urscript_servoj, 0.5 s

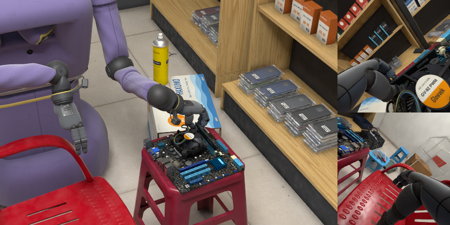R joints 104 3 -106 100 -141 86 -73, 570 54 549, 0 0 -100, 100 0 0, 83, tips 17 -11 104, 26 92 107, 7 92 107. L joints 40 4 6 94 -47 -101 77, 578 443 484, -2 20 -98, 10 -98 -20, 0, tips 17 -31 104, 26 -46 106, 7 -46 106. Torso joints 31. Camera 1852 -184 1602, -74 31 -60, 38 92 0
servoj([1.8182, 0.0467, -1.8471, 1.7432, -2.4662, 1.4925, -1.2810]) # right
rq_move(0) # right
set_thumb([0.017, -0.011, 0.104]) # right
set_index([0.026, 0.092, 0.107]) # right
set_middle([0.007, 0.092, 0.107]) # right
servoj([0.6932, 0.0706, 0.1060, 1.6368, -0.8215, -1.7685, 1.3364]) # left
rq_move(255) # left
set_thumb([0.017, -0.031, 0.104]) # left
set_index([0.026, -0.046, 0.106]) # left
set_middle([0.007, -0.046, 0.106]) # left
set_torso([0.031])

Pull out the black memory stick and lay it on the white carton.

servoj([0.7192, 0.0886, 0.2196, 1.8809, -0.7154, -1.9489, 1.1046]) # left
rq_move(253) # left
set_thumb([0.018, -0.046, 0.099]) # left
set_index([0.026, -0.033, 0.099]) # left
set_middle([0.007, -0.039, 0.102]) # left
